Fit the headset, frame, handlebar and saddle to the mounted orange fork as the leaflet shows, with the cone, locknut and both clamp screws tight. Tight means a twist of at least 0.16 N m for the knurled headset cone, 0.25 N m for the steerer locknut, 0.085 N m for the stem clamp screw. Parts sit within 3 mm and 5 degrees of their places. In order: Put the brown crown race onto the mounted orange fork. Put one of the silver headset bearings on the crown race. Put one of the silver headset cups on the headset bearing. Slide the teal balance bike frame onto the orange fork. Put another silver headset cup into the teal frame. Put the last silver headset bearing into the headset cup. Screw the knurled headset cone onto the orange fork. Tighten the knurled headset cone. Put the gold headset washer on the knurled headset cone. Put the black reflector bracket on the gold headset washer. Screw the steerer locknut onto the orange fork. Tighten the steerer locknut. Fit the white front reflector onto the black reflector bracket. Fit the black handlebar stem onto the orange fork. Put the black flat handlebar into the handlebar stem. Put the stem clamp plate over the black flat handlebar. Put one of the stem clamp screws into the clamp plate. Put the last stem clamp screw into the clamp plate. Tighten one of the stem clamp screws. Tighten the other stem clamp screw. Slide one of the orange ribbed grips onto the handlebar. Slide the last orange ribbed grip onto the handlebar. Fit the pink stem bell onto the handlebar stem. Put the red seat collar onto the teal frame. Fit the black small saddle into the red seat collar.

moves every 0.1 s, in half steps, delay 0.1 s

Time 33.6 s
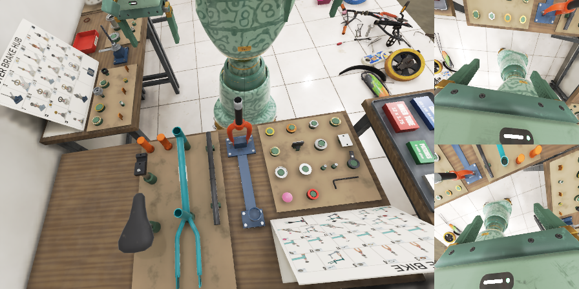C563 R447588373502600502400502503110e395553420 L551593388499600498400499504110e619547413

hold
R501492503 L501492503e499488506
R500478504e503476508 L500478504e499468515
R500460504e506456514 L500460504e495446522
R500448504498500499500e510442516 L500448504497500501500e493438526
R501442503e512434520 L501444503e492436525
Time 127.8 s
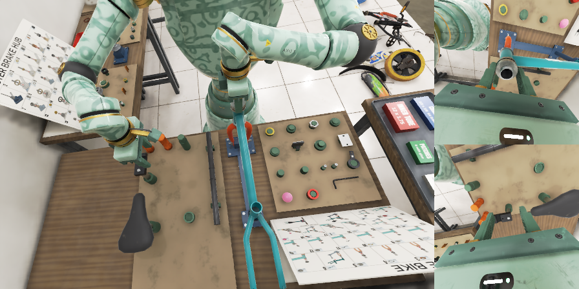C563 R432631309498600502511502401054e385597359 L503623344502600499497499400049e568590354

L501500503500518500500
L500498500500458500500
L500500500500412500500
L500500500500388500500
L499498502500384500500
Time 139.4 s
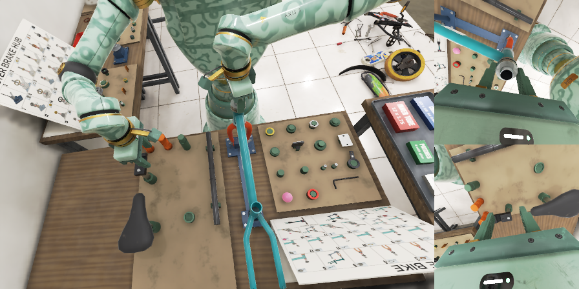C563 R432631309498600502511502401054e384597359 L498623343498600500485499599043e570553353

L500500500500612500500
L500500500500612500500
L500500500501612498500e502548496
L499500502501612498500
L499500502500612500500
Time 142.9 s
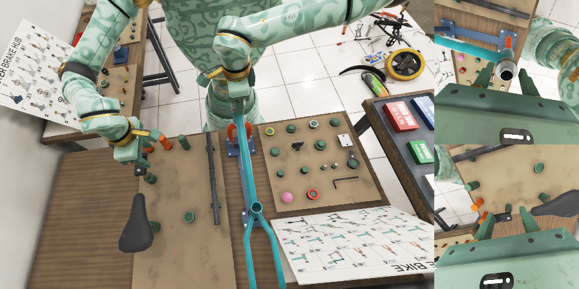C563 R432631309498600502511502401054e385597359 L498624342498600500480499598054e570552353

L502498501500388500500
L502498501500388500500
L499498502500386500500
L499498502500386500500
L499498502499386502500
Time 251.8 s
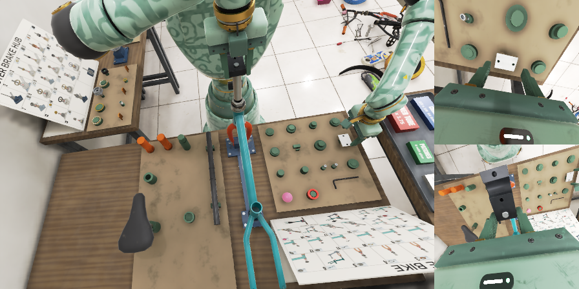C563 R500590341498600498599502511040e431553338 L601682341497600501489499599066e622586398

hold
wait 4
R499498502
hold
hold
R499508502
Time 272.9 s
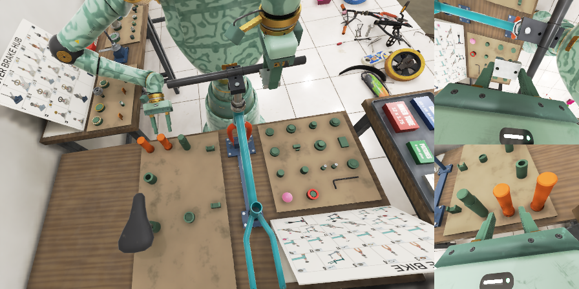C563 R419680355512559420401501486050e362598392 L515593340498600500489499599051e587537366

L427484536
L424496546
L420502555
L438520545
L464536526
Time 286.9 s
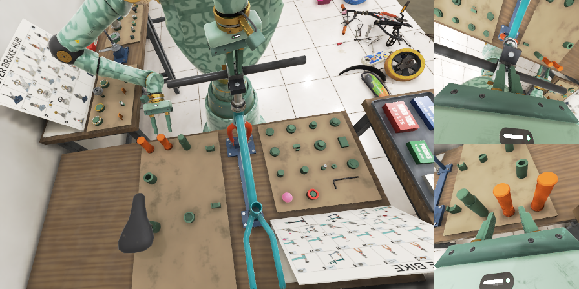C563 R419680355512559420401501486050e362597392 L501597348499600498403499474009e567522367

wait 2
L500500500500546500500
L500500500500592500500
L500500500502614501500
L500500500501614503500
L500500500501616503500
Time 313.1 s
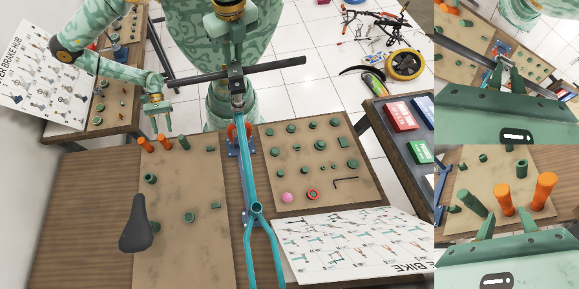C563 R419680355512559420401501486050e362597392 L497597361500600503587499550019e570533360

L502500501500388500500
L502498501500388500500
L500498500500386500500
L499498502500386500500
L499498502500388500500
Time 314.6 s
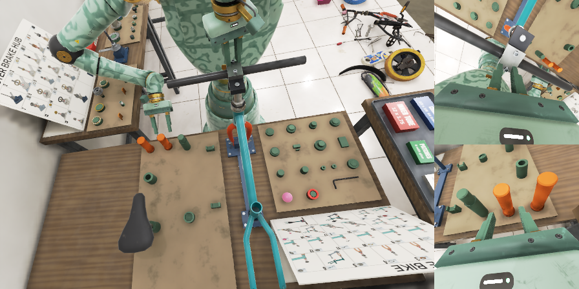C563 R419680355512559420401501486050e362598392 L500597358501600498411500454019e562512374

hold
L499500502
hold
L500500500500500500481
hold
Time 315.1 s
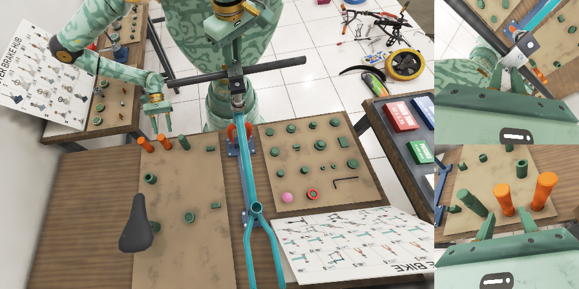C563 R419680355512559420401501486050e362597392 L500597358501600498422500437019e561510376

hold
hold
L500498500500508500500
L500498500499546502500
L500498500499588502500
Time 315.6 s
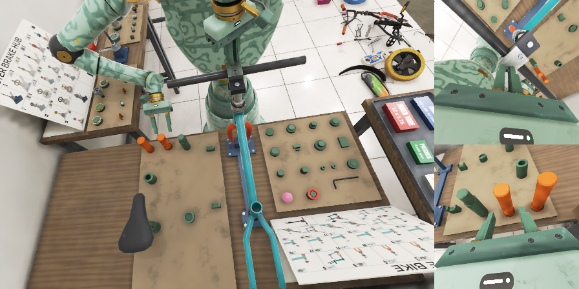C563 R419680355512559420401501486050e362597392 L500597358501600498419500441009e561511376

L500498500500608500500
L500498500500610500500
L500498500500612500500
L500498500502614501500
L500498500502612501500
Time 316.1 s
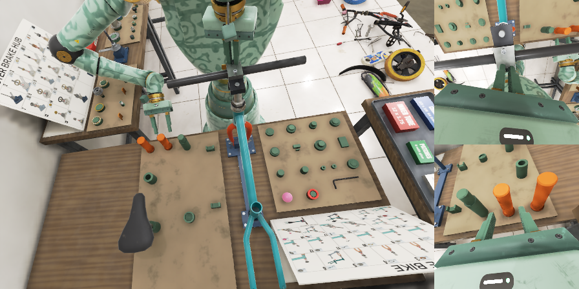C563 R419680355512559420401501486050e362597392 L498597357499600498406500534009e567522366

L499500502500612500500
L499500502499612502500
L499498502500612500500
L499498502500610500500e504558475
L499498502502612501500
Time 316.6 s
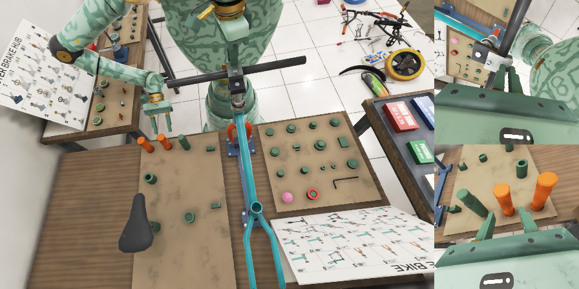C563 R419680355512559420401501486050e362597392 L496597359498600500480499598009e570537359

L499498502502614501500
L499500502500610500500
L500500500500612500500e491562482
L500500500500614500500
L500500500501612503500
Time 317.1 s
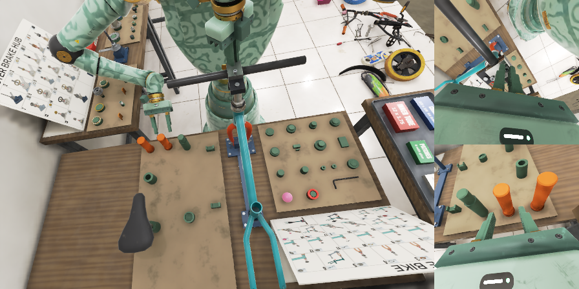C563 R419680355512559420401501486050e362597392 L496597361500600502573498568009e570552353

L500500500501612503500
L500500500500612500500
L500500500500612500500e495516497
L500500500500610500500e498504499
L500500500499612502500e500502500
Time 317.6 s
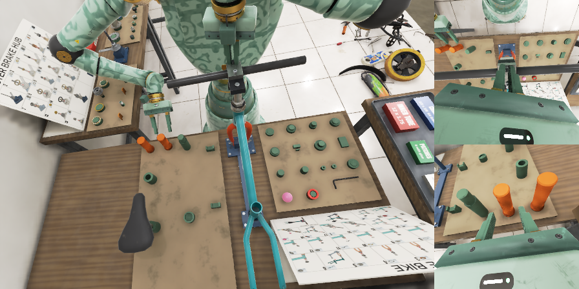C563 R419680355512559420401501486050e362597392 L499597362502600502596499473009e567563351

L500500500500612500500e500500500
L500500500500610500500e502496501
L500500500500612500500e500500500
L500500500500604500515e498504499
L500500500500568500510
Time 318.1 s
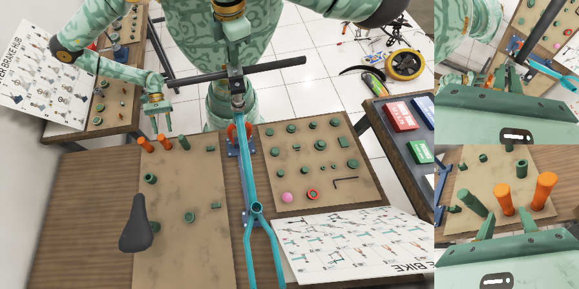C563 R419680355512559420401501486050e362597392 L500597361503600500527499404009e567563351

hold
hold
L501498503500492500500
L501498503500454500500
L502500501500412500500
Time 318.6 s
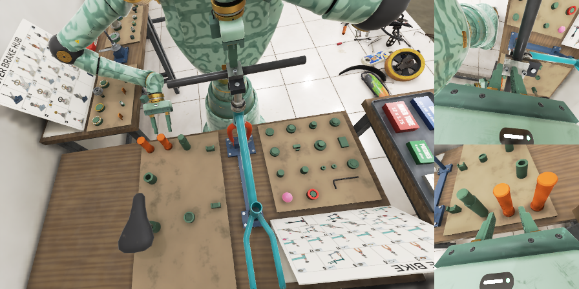C563 R419680355512559420401501486050e362598392 L501597360503600499513499401019e567563351

L500500500500390500500
L500498500500386500500
L500498500499386502500
L502498501499388502500
L501498503500388500500
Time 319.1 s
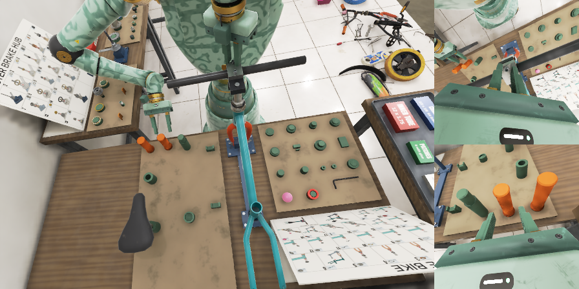C563 R419680355512559420401501486050e362598392 L499598362502600502590499456019e570550354

L499498502500386500500
L500498500500388500500
L502498501500386500500
L502498501500388500500
L499500502500386500500
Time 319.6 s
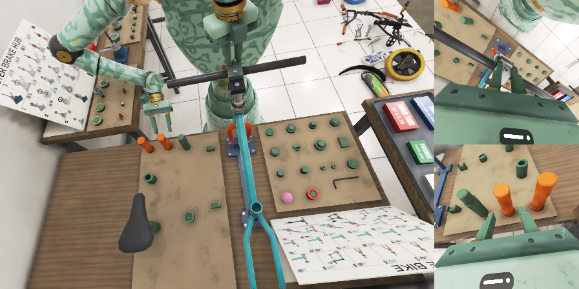C563 R419680355512559420401501486050e362598392 L497597361500600502583499555019e570534360

L499500502500386500500
L500498500500388500500
L500498500500388500500
L500498500500386500500
L500498500500388500500
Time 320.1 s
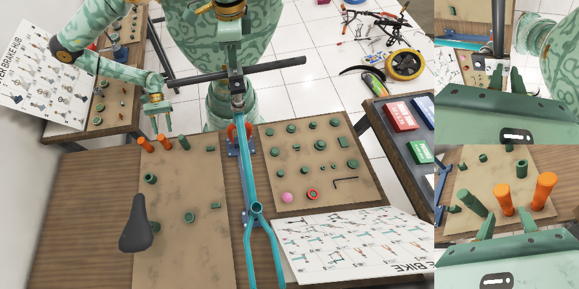C563 R419680355512559420401501486050e362598392 L496598359498600501495499600019e567520368

L499498502500388500500e479460532
L502498501500386500500e489480517
L502500501500386500500e497494505
L500500500500386500500e499498502
L499500502500386500500e500500500
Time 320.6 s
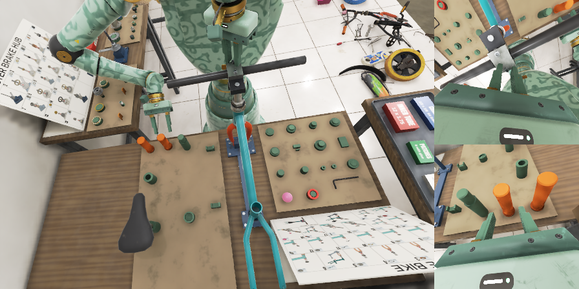C563 R419680355512559420401501486050e362598392 L498598357498600499412499547019e562512374

L499498502500388500500e503502499
L502498501500386500500e502500501
L500498500500386500500e498496504
L500500500500394500500e495494504
L500500500500432500500
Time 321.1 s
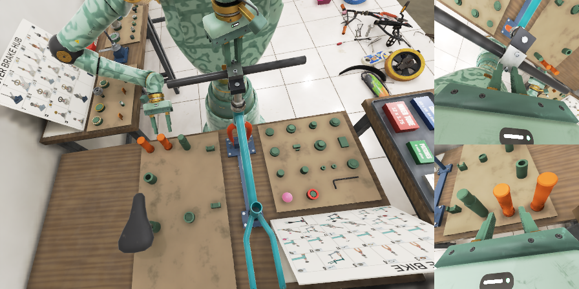C563 R419680355512559420401501486050e362597392 L500597358501600498414500449019e562512375

L502500501500474500500
hold
hold
L499498502498502499481
hold
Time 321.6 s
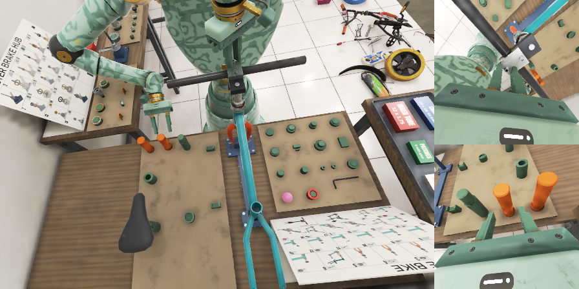C563 R419680355512559420401501486050e362597392 L500597358501600498427500432019e561511376

hold
hold
L500500500500508500500
L499500502502546501500
L499500502502588501500
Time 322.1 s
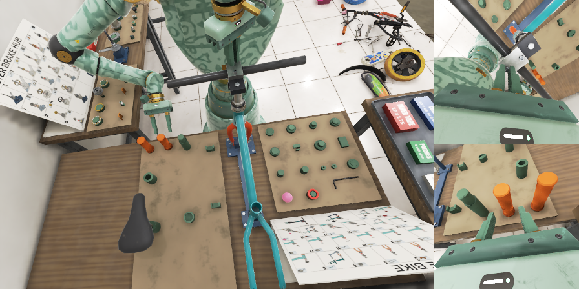C563 R419680355512559420401501486050e362597392 L500597358501600498423500437008e561511376

L499500502502608501500
L499500502502614501500
L499500502502614501500
L499500502501616503500
L501500503501614503500
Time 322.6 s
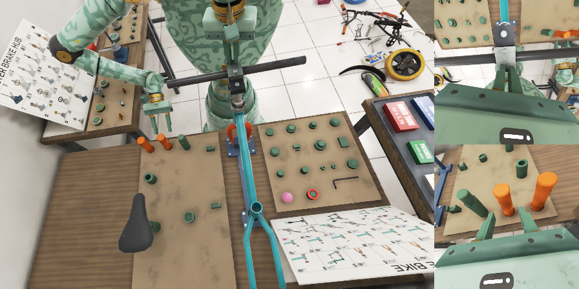C563 R419680355512559420401501486050e362597392 L498597357499600498404500529008e567523366

L501500503500616500500
L501500503500614500500e507562470
L501500503502612501500
L501500503502614501500
L502500501500614500500
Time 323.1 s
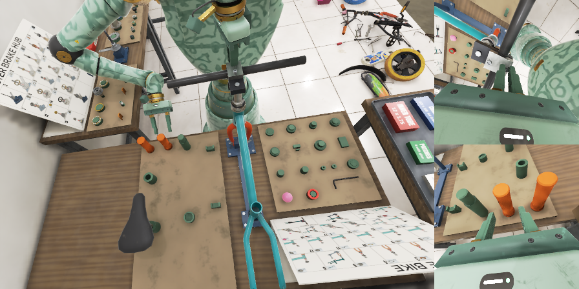C563 R419680355512559420401501486050e362597392 L496597359498600501477499597008e571539358

L502500501500612500500e495562479
L502500501500614500500
L502500501502612501500
L500500500500614500500
L500500500500614500500e489558487
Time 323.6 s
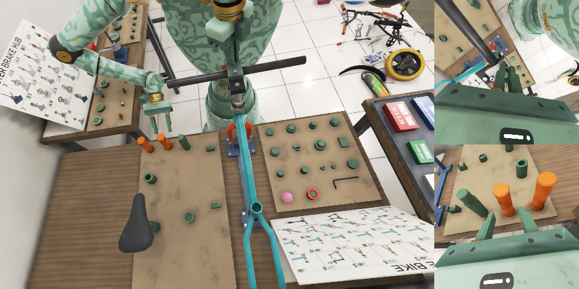C563 R419680355512559420401501486050e362597392 L496597361499600503572498569008e570553353

L500500500499614502500
L500500500501614503500e496528495
L500500500499612502500e500504500
L500500500500612500500e500500500
L500500500500614500500e500500500
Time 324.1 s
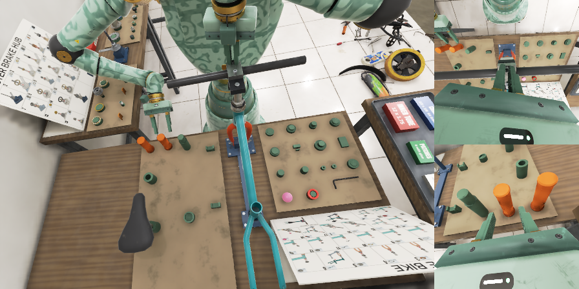C563 R420680355512559420401501486050e362598392 L499598362502600502596499473008e567563351

L500500500500612500500e503502499
L500502500499612502500e500504500
L500502500499614502500e500502500
L500502500500606500514e500500500
L500502500500568500511
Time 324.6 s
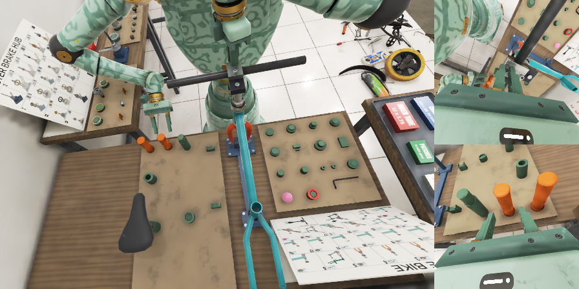C563 R420680355512559420401501486050e362598392 L501598361503600500527499404009e567563351

L499500502500528500500e502496501
hold
L499498502500492500500
L500500500500452500500
L500498500500412500500
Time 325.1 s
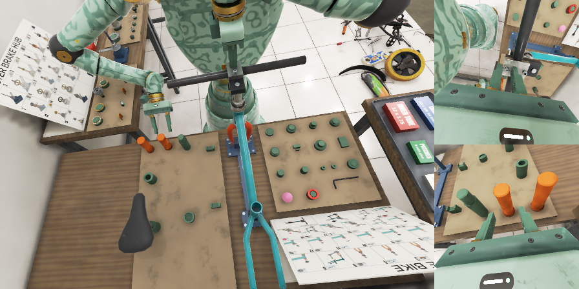C563 R419680355512559420401501486050e362597392 L500598360503600499511499401019e567562351

L502498501500390500500
L501498503500386500500e510450512
L502500501500386500500
L500500500500386500500
L500498500500386500500
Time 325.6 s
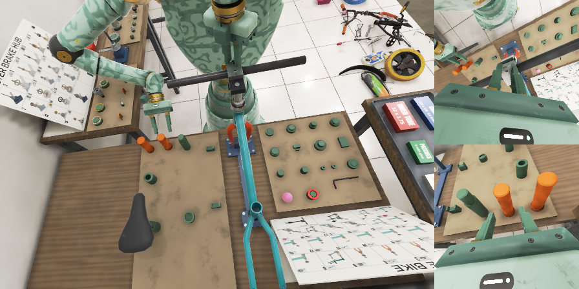C563 R419680355512559420401501486050e362597392 L499598362502600502589499455019e570549354

L499496502500386500500
L499498502500388500500
L502498501500388500500
L502498501500388500500
L500498500500386500500
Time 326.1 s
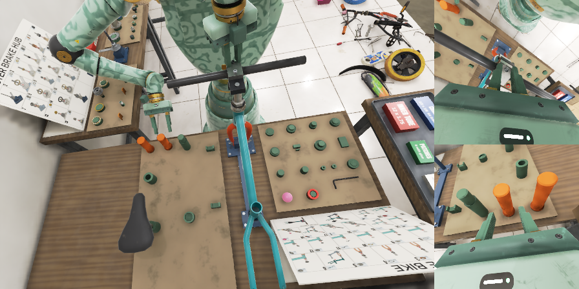C563 R419680355512559420401501486050e362597392 L497598361500600503584499554019e570534360

L499500502500388500500
L499500502500388500500
L502498501501388498500
L502498501501386498500
L500498500498388499500
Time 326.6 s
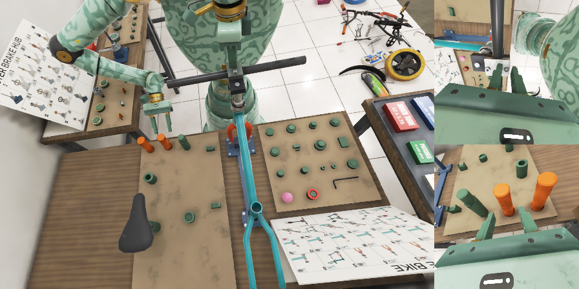C563 R419680355512559420401501486050e362597392 L496598359498600502497498600019e567520368

L500500500498386499500e478460534
L500498500500386500500e490484515
L502498501500388500500e499498502
L500498500500388500500e502498501
L499500502500388500500e498496504
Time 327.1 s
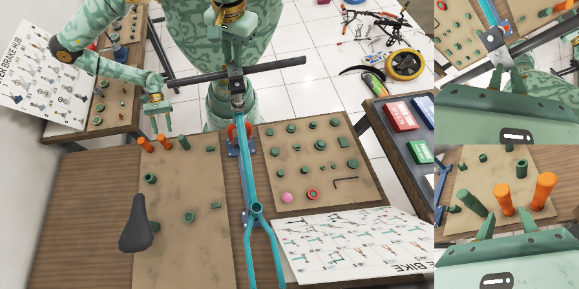C563 R419680355512559420401501486050e362597392 L498598357498600499412499548019e562513374

L499500502500386500500e500502500
L502498501500386500500e503502499
L502500501500386500500e500498500
L500500500500396500500e493488510
L499500502500432500500
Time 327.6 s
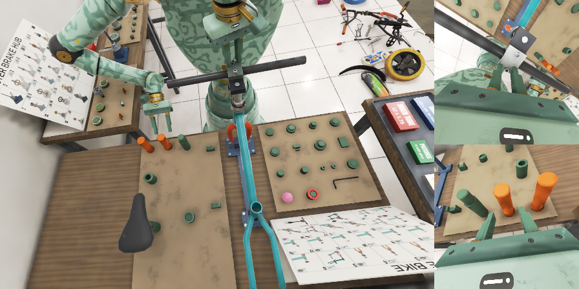C563 R420680355512559420401501486050e362597392 L500598358500600498413499450019e562512374

L499498502498472499500
hold
hold
L500500500500502500481
hold
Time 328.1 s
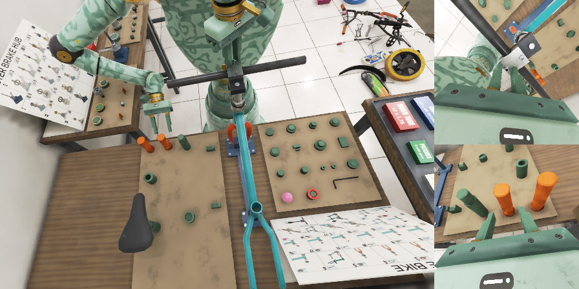C563 R419680355512559420401501486050e362598392 L500598358501600498426499433019e560510376

hold
hold
L500500500500508500500
L500500500502546501500
L500500500502588501500
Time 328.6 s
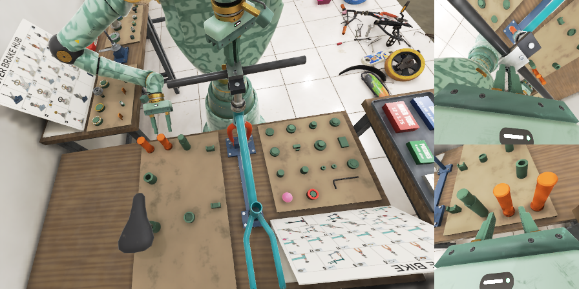C563 R419680355512559420401501486050e362597392 L500598358501600498422500438008e561510376

L500500500502608501500
L500500500500612500500
L500500500500614500500
L500500500502614501500
L500500500502614501500
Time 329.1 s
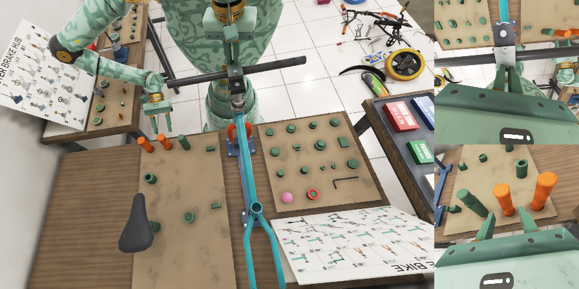C563 R419680355512559420401501486050e362597392 L498598357499600498405500531008e567523366

L500500500501614503500
L500500500499614502500
L500500500500612500500e506562471
L500500500500612500500
L500500500502612501500
